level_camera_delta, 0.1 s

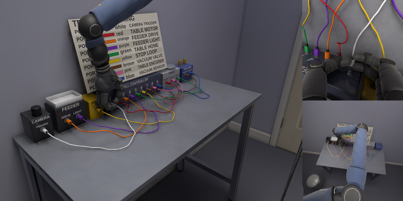R -164 461 962, 15 97 19, -57 25 -78, 2, tips 0 -14 159, 15 10 160, -15 11 161. Camera 505, 0 41 91, 100 0 0

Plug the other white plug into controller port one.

R500499499500500500505t500495500i500508499m500506498
